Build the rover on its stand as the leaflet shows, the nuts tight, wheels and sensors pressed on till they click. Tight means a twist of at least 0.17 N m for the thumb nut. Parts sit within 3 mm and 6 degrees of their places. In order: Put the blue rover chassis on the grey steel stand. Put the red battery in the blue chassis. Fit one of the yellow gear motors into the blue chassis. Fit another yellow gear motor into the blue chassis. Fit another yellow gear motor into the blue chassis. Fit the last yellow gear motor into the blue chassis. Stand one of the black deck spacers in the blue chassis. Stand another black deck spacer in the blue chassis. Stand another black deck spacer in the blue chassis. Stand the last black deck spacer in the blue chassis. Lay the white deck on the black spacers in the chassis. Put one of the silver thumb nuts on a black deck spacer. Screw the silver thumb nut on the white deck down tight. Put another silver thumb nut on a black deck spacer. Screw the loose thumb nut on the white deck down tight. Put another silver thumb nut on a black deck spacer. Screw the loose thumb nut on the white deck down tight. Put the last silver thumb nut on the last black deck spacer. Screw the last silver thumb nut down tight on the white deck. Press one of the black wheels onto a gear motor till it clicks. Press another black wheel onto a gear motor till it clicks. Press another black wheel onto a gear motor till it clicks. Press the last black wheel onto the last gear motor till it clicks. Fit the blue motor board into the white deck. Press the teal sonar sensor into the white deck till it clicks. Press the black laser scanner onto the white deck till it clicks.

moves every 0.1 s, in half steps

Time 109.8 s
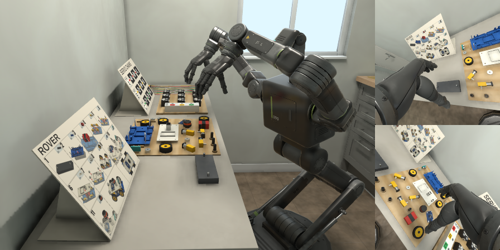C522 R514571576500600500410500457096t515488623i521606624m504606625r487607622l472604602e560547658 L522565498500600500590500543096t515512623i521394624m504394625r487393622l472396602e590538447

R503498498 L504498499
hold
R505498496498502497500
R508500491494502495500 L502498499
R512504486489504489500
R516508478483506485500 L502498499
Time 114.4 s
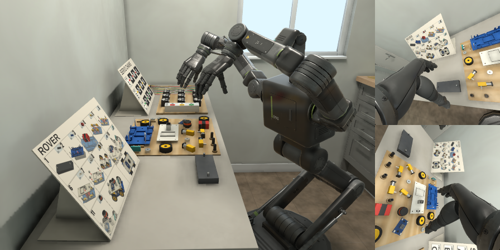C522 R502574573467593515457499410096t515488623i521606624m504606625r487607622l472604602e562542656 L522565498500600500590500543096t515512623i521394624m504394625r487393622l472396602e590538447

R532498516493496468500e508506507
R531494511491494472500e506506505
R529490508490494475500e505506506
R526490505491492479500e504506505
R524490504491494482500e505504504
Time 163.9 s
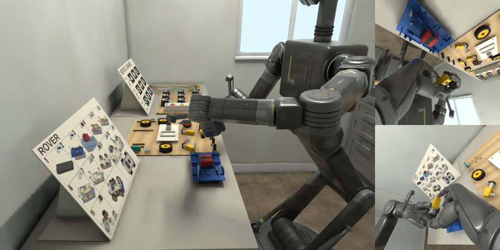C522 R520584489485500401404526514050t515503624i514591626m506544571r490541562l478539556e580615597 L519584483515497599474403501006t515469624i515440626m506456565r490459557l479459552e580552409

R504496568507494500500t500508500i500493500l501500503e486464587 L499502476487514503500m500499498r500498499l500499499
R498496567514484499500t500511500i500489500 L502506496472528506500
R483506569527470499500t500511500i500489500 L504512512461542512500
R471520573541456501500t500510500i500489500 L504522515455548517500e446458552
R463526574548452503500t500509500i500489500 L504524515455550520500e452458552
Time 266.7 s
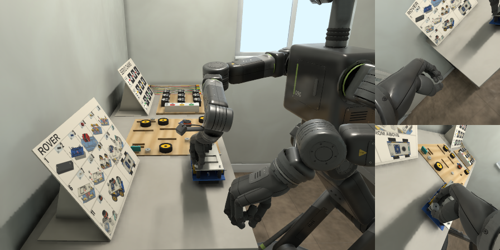C522 R509612452500600500468500595018t515530625i523563625m506563625r490543556l478542551e526551504 L530596364500600500597500477005t515463624i524444625m506443625r490460566l478461560e629539342

R502492503500474500500t500499500i500502500m500502500e495482506
R502492503500448500500t500499500i500502500m500503500e490480523
R502490503498414501500t500496500i500505500m500505500e483484546
R502492503498388501500t500495500r500500503l500499501e478480567
R501492504500372500500r500498506l501498505e478468586
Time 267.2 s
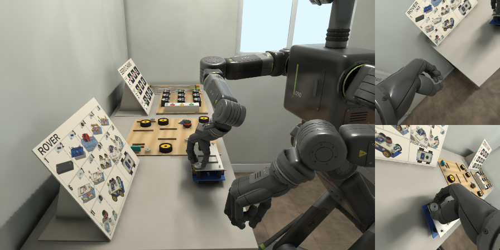C522 R509611452500600500424500565028t515526625i523569626m506568625r490543557l478542551e522547513 L531596364500600500597500477005t515463624i524444625m506443625r490460566l478461560e629540342

R501494504500370500500m500502500r500496505l500498504e482460592
R502498503500370500500m500501500r500498505l501499506
R502500503499372498500r500499504e495470608
R502500503499372498500r500501503l501499504
R500496503499374498500r500500502l500500502e506474594
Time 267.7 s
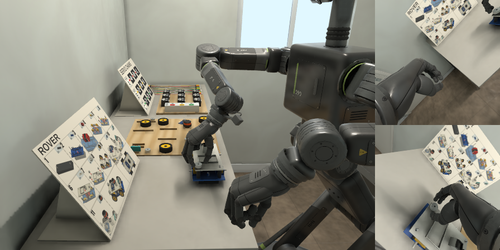C522 R509611452500600501408501460031t515524625i523570626m506570625r490540565l479539559e520538538 L530596364500600500597500477005t515463624i524444625m506443625r490460566l478461560e629539342

R500498503499390498500l500500501
R498496501497412500500e507474542
R498496501497424500500
R497498502499430498500
R497498502499438498500
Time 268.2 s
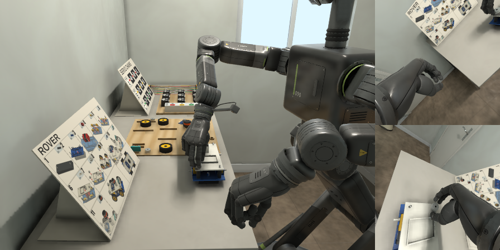C522 R509611453500600501465501406031t515524625i523570626m506570625r490540566l479539560e522532548 L531596364500600500597500477005t515463624i524444625m506443625r490460566l478461560e630540342

R496496501497442500500e499518506
R498498501498442501500e497562512
R500498503500440500500e497586510
R501502504500432500500e499598496
R498496501499420498500e502590476
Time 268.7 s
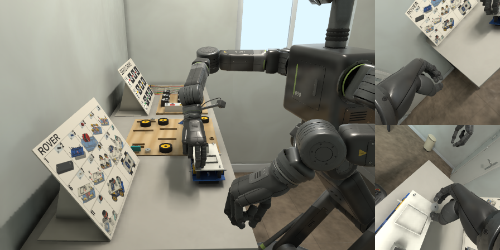C522 R509611453500600501515501401031t515524625i523570626m506570625r490540566l479539560e521546549 L530596364500600500597500477005t515463624i524444625m506443625r490460566l478461560e630540342

R500498500499410498500
R500500500500396500500
R500498500498382501500
R501498502500372500500e503498369
R501500502501370502500
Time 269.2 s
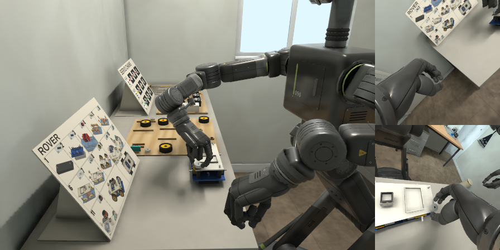C522 R508611452501600500588499452031t515524625i523570626m506570625r490540566l479539560e521556528 L530596364500600500597500477005t515463624i524444625m506443625r490460566l478461560e630540342

R501500502501368502500
R501504502501374502500t500504500i500497500m500498500e533482369
R501504502501394502500t500506500i500494500m500495500
R500504503502422503500t500506500
R499504506502456503500t500505500i500494500m500495500
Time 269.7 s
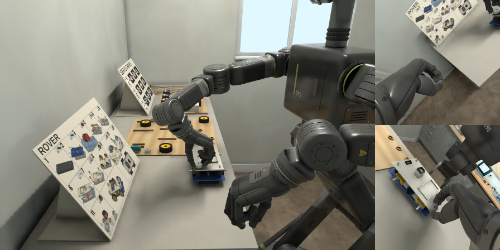C522 R509612452502600499590499544022t515528625i523565626m506566625r490540566l479539560e527553502 L531596364500600500597500477005t515463624i524444625m506443625r490460566l478461560e629539342

R498500504t500500499i500494500m500495500
Ri500499499m500495500
R500498503501504502500i500500499m500498500
R500498503500524503500t501508499i500495499m500499499
R500500503500552503500t501513498i499492499m500496498r500500497l500500497
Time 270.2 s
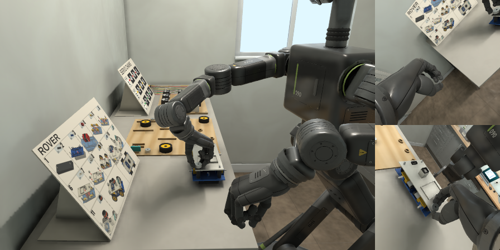C522 R509612452500600500589500546019t515528624i524563625m506562626r490540566l479539560e527553501 L531596364500600500597500477005t515463624i524444625m506443625r490460566l478461560e629539342

R501500504500586500500l501500497e477510566
R501500504500612500500m500494497r500500497
R501500504500628500500t503512496i499493497r500500497l501501498e472514628
R501500504498632501500t504513496i499492497m499493497l500500498
R501500504497632500500t504514496r500500497l500500498e490506641
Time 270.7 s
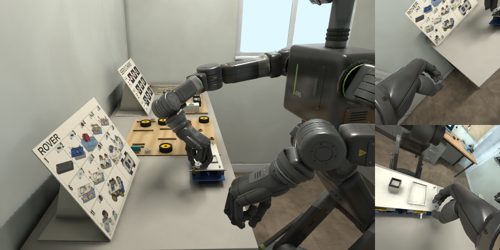C522 R508613452499600501590501457016t514531624i524561625m507562625r490540561l479540555e521556526 L530596364500600500597500477005t515463624i524444625m506443625r490460566l478461560e629540342

R501498504497628500500r500500497l500500498
R502498503497614500500i498491497l500501498e504476603
R502498503498600501500r500501498l500501498
R502498503498588501500e503450553
R502500503498580501500
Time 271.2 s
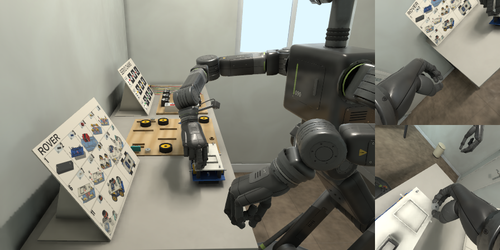C522 R509612452500600501518501402015t514531624i525561625m506562625r490541558l479541552e522550549 L530596364500600500597500477005t515463624i524444625m506443625r490460566l478461560e630539342

R504500505498572501500t505513496r500501499l500501499e500436513
R504500505500568500500
R504500505500566500500
R504500505500570500500r499501499l500500499
R504500505501576502500
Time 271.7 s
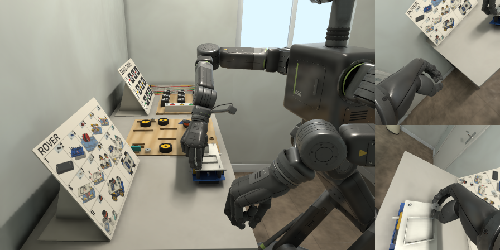C522 R509613452501600500459501409015t515531624i525561626m506562625r490542557l478542551e522540550 L530596364500600500597500477005t515463624i524444625m506443625r490460566l478461560e629539342

R502500503501580502500
R504500502501594502500e492528450
R502500503501614502500
R504500502501628502500e493528396
R501498502501630502500i497489496m500494498r500501499
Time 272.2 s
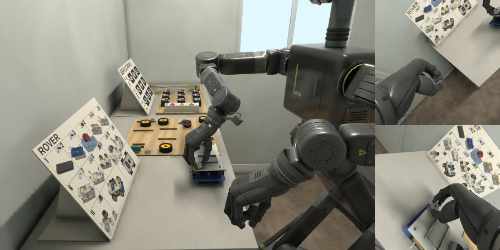C522 R509613452501600499404501472015t516531624i525562626m506562625r490542556l478541551e520548537 L530596364500600500597500477005t515463624i524444625m506443625r490460566l478461560e629539342

R501498502503632500500e508534380
R504500502503630500500e515518382
R504500502503632500500e520484381
R503498500503630500500e525488398
R501498502503610500500
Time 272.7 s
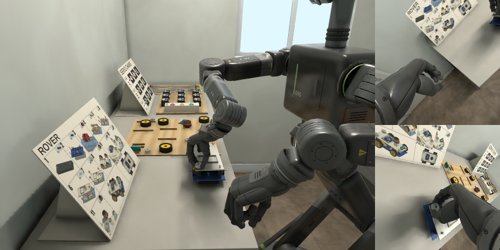C522 R509613452500600499433501574015t516530624i524561625m506561625r490543556l478542551e523549511 L530596364500600500597500477005t515463624i524444625m506443625r490460566l478461560e629539342

R502498503502584499500e518510445
R502498503502550499500
Rt502514496i498491497m500496498
hold
R502498503500500500500
hold
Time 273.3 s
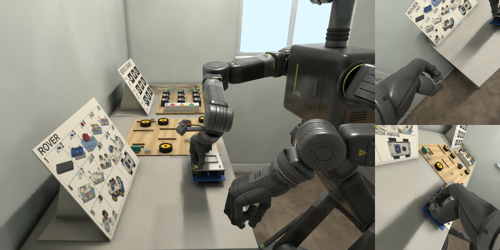C522 R509613452500600500467500595016t516530624i523561625m506561625r490543556l478542551e526551504 L530596364500600500597500477005t515463624i524444625m506443625r490460566l478461560e629539342

Rt501509498i499494498m500497499
R502496503t500501500i500499500m500499500
Rt500499500i500501500m500501500
Rt500499500i500502500m500502500
R501494502500490500500t500499500i500502500m500502500
R501492502500468500500t500498500i500502500m500503500
R502492503500438500500t500495500i500506500m500506500r500498502l500499502
R502492503500404500500t500496500r500499503l500499503e482480552
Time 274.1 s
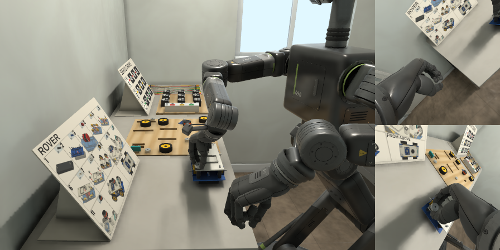C522 R509612452500600500448500586025t515526624i524566625m506566625r490542556l478541551e524549507 L530596364500600500597500477005t515463624i524444625m506443625r490460566l478461560e629539342

R501492504500382500500t500498500r500500505l501497504e478472573
R501492504500372500500r500499506l501499505e479464584
R501496504500372500500r500499503e482462595
R502496503500372500500r500500502l501500503
R502500503499372498500r500500502l500500502e496474609
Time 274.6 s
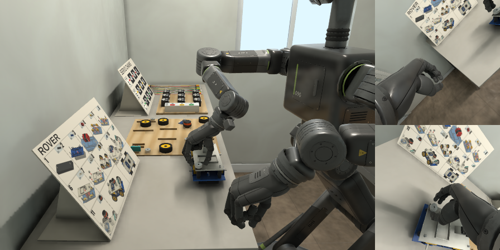C522 R509611452500600501400500507030t515524624i524569625m506569625r490541562l478539557e520541528 L530596364500600500597500477005t515463624i524444625m506443625r490460566l478461560e629540342

R502496503499372498500l500500502
R501496504497380500500r500500502e508472589
R501500504497398500500r500500502
R498498501497416500500
R498498501499424498500r500499501
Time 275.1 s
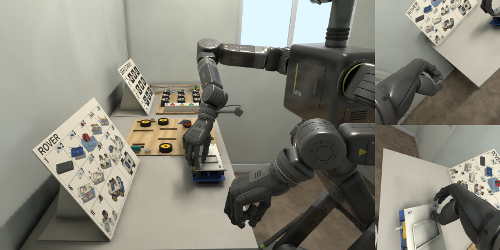C522 R510611453500600501446501416030t515524624i524569625m506569625r490541566l478539559e521535547 L530596364500600500597500477005t515463624i524444625m506443625r490460566l478461560e629539342

R496496501499432498500
R496496501499440498500
R497498502499444498500e498534507
R498498501498442501500e497570512
R500500503500438500500e498590507
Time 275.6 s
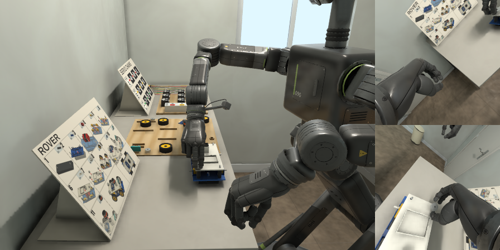C522 R509611452500600501496501400030t515524624i524569625m506569625r490540566l478539559e521538549 L531596364500600500597500477005t515463624i524444625m506443625r490460566l478461560e630540342

R500496503500426500500e500598487
R501500502499418498500
R501498502499408498500
R500498500500392500500
R500498500498376501500
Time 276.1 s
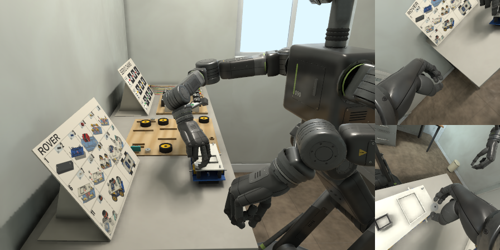C522 R509611453500600501564500423030t515524624i524569625m506569625r490540566l478539559e521554539 L530596364500600500597500477005t515463624i524444625m506443625r490460566l478461560e630539342

R500498500498368501500
R501500502501370502500e515488355
R501502502501370502500
R501504502501380502500t500505500i500495500m500496500
R501506502501400502500e530484408
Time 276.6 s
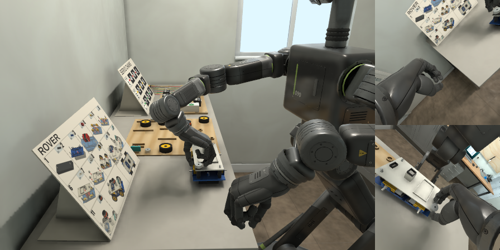C522 R509612452501600499598499522028t515525624i524568625m506569625r490540566l478539559e525554507 L530596364500600500597500477005t515463624i524444625m506443625r490460566l478461560e630539342

R500504503502430503500t500505500i500495500m500496500
R498502504502464503500t500504500i500495500m500496500
Rt500499500i500495500m500496500
Ri500499500m501496501
R501498504501510502500t500503499i500498499m501500500
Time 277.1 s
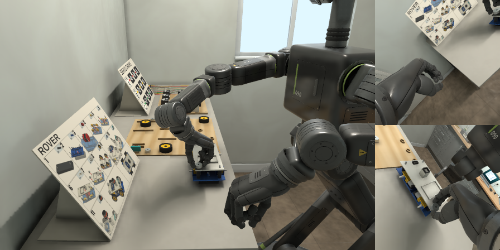C522 R509613452501600500586499551020t515527625i524562626m506563626r490540566l478539559e527552500 L530596364500600500597500477005t515463624i524444625m506443625r490460566l478461560e629539342

R500498503501532502500t501510498i499496498m500498498r500500498l501500499
R500500503500562503500t501512497i499494498m499497497r500500497l501500497
R501500504498594501500m499496498r500500497e473512579
R502500506498618501500m500495499r500500497l501500497
R502498506500628500500t502511497i499493498r500500497e475514631
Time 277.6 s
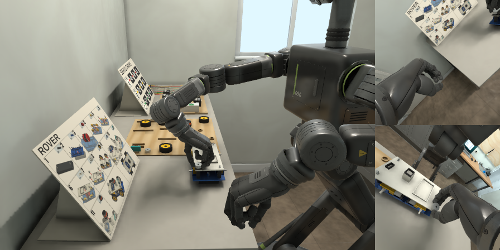C522 R508613452499600501600501493016t514531624i524562625m506563625r490540563l479539556e523555514 L530596364500600500597500477005t515463624i524444625m506443625r490460566l478461560e629540342

R502498503499630498500t503512497i499492498m500494498r500500497l500500498
R502498503497632500500m500493497r500500497l500500498e493502639
R501498504497626500500t504512497i498493498l500500498
R501498504498610501500m500494498r500501497l500501498e504470598
R502498503498594501500
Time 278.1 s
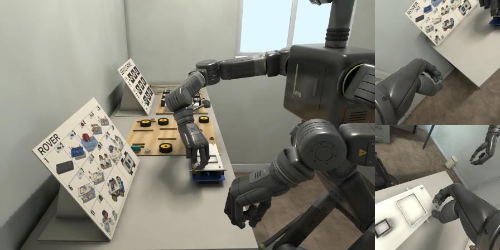C522 R509613452500600501542501409016t514531624i524561625m506563625r490540559l479540553e521554544 L531596364500600500597500477005t515463624i524444625m506443625r490460566l478461560e630540342

R502498503498584501500e503448546
R502500503498576501500t504512496r500501499l500501499e501440527
R501500504498570501500
R504500505500566500500e499448498
R504500505500566500500r499501499l500501499
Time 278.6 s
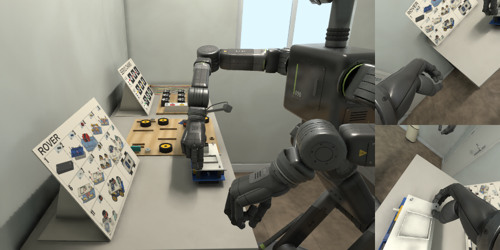C522 R509613452501600500479500402016t515531624i524562625m506563625r490541557l478541551e522541551 L530596364500600500597500477005t515463624i524444625m506443625r490460566l478461560e629539342

R504500505501570502500
R502500503501576502500
R502498503501582502500
R502500503501598502500t503511497i498491497r500501500
R501500502501616502500e492534418
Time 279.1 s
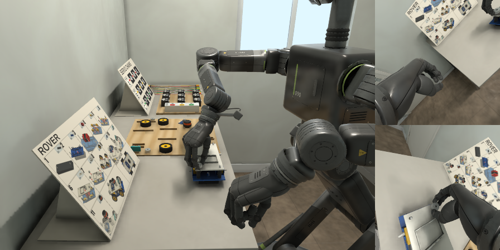C522 R509613452501600500422501437016t515532624i524562626m506563625r490542556l478542551e521545546 L530596364500600500597500477005t515463624i524444625m506443625r490460566l478461560e630540342

R501500502501630502500
R501498502504630502500e503532379
R501498502504630502500e510532379
R502498503503630500500e516504379
R502500503503632500500e521482386
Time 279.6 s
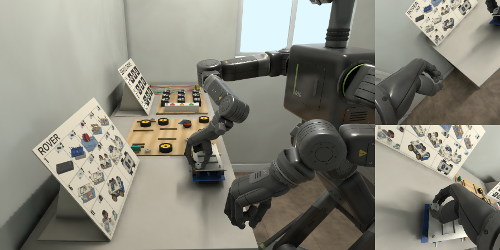C522 R509613452500600499405501531016t516531624i524562625m506562625r490543556l478542551e521552520 L531596364500600500597500477005t515463624i524444625m506443625r490460566l478461560e629540342

R501498502503626500500e524490400
R501498502503606500500
R502498503500578500500e516510452
R502498503500542500500
hold
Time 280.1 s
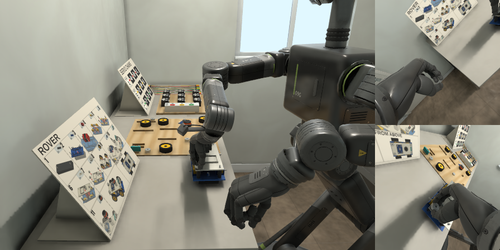C522 R509613452500600500466500594016t516531624i524561625m506562625r490543556l478542551e525551504 L530596364500600500597500477005t515463624i524444625m506443625r490460566l478461560e629540342

R502498503500502500500
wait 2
R501496502t501507498i499496499m500498499
Rt499500500i500499500m500500501
Rt500499500i500501500m500501500
R502494503500496500500t500499500i500502500m500501500
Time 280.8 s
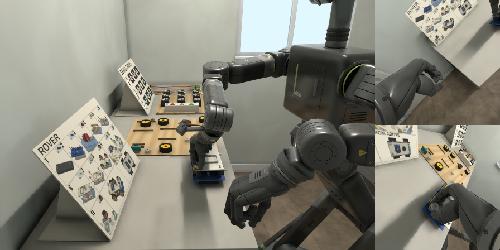C522 R509613452500600500467500594019t515529624i524563626m506563625r490543556l478542551e525551504 L530596364500600500597500477005t515463624i524444625m506443625r490460566l478461560e629540342

R502494503500476500500t501498500i500502500m500502500
R501492502500448500500t500497500i500503500m500503500
R501490502500414500500t500495500i500505500m500505500r500499502l500498503e484482545
R501490504500388500500t500497500m500505500r500498506l500499503
R502494506500374500500t500498500i500503500r500500505l501498506
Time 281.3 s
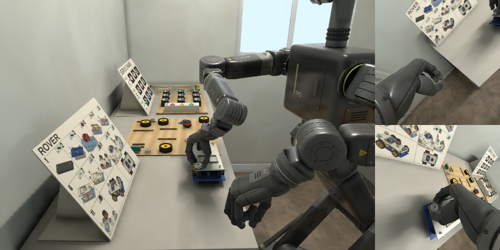C522 R509611452500600500417500556029t515524624i524569626m506569625r490541560l478541553e522547512 L530596364500600500597500477005t515463624i524444625m506443625r490460566l478461560e629539342

R502496506500370500500r500500503l501500504e481460593
R502498503500370500500r500500502l500500503
R502498503499372498500r500500502l500500502e493468606
R502498503499370498500r500500502
R501496504497374500500r500500502e507472598
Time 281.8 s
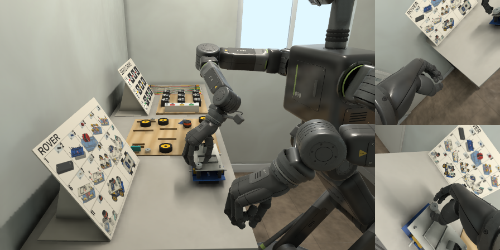C522 R509611453500600501414501450031t515524624i524569626m506570625r490541564l478540558e520539538 L531596364500600500597500477005t515463624i524444625m506443625r490460566l478461560e630540342

R498496504497392500500l501500501
R497496502497412500500
R498500501499424498500r500499501l500499501
R498498501499430498500l500499501
R496496501499436498500r500499501
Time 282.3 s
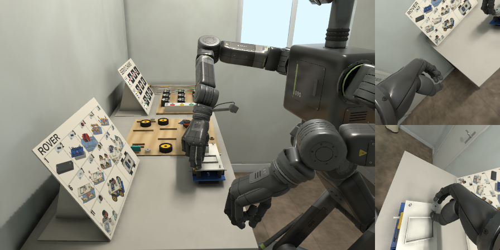C522 R509611453500600501469501405031t515524624i524569626m506570625r490540565l478539560e522532548 L531596364500600500597500477005t515463624i524444625m506443625r490460566l478461560e630540342

R496496501497442500500
R497496500497442500500e498556514
R500498503500440500500e497586510
R501500504500430500500e499600496
R500500503500420500500e500592474
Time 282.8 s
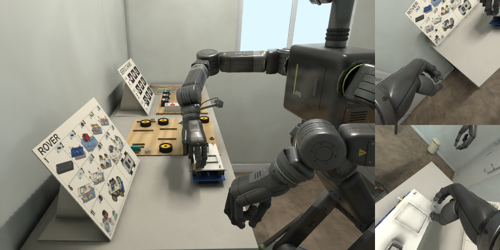C522 R509611453500600501523501403031t515524624i524570626m506570625r490540566l478539560e521546549 L530596364500600500597500477005t515463624i524444625m506443625r490460566l478461560e629540342

R501498502500412500500
R500498500500396500500
R500498500500382500500
R502498499500372500500e503500366
R503500500500370500500
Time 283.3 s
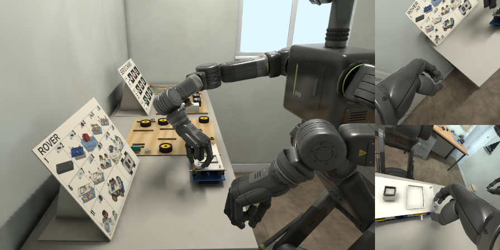C522 R508611452500600500593500462031t515524624i524570626m506570625r490540566l478539560e521555528 L530596364500600500597500477005t515463624i524444625m506443625r490460566l478461560e630540342

R501502502501368502500
R501504502501374502500t500502500i500497500m500497500e531482370
R500504503501394502500t500505500i500494500m500495500
R500504503502420503500m500495500
R499502506502456503500t500504500i500494500m500495500
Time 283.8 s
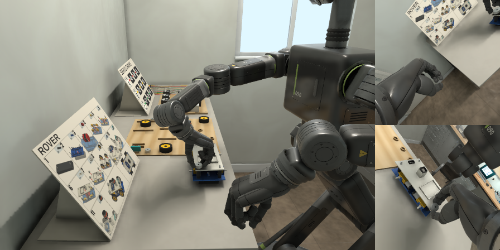C522 R509613452501600500588499548021t516528624i524564626m506565625r490540566l478539560e527553502 L531596364500600500597500477005t515463624i524444625m506443625r490460566l478461560e630540342

Rt499504500i500494500m500495500
R498498504t499499500i500499500m500495500
R500500503501504502500t500502499i499498499m500499499
R501500502501524502500t501508498i499495498m500497498r500500499l501500499
R501500502500552500500t502513497i499493498m500495497r500500497l501500497
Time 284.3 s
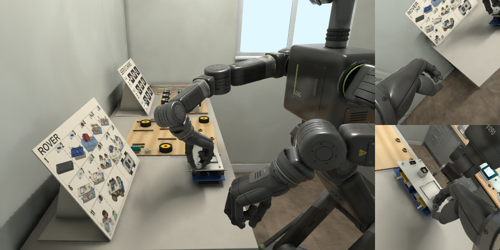C522 R509613452500600501591500542018t515529624i524562625m506562625r490540565l479539559e527553501 L530596364500600500597500477005t515463624i524444625m506443625r490460566l478461560e629540342

R500500503498586501500t502510497i499494498e477508566
R501500504498612501500t502509498r500500497l501500497
R501498504498626501500t502510497r500500497l501500497e472510630
R501498504500632500500t502511497i499493498m499494498
R501498504500630500500t502513497r500500497l500500498
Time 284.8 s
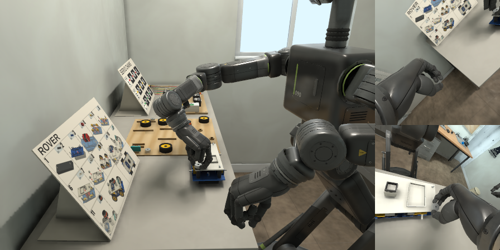C522 R508613452499600501591501458017t515530624i524561625m506562625r490540561l479539555e521555525 L530596364500600500597500477005t515463624i524444625m506443625r490460566l478461560e629539342

R501500504497630500500i498492498m500493498l500500498e500498631
R502498506496614501500r500501497
R504498505497598500500l500501498e503456576
R502500503498588501500
R501500504500580500500
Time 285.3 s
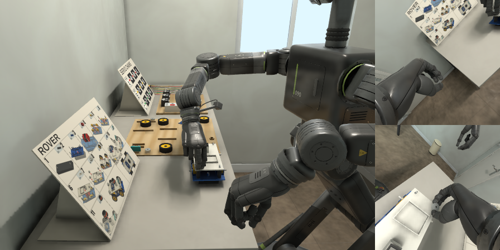C522 R509613452500600501512501401016t514530624i524561626m507563625r490541557l479540552e521549549 L531596364500600500597500477005t515463624i524444625m506443625r490460566l478461560e630539342

R504500505498574501500m499492497r500501499l500501499e504476525
R502500506500572500500
R502500506501572502500
R502500506501576502500t504512496r499501499l500501500
R502500503501582502500
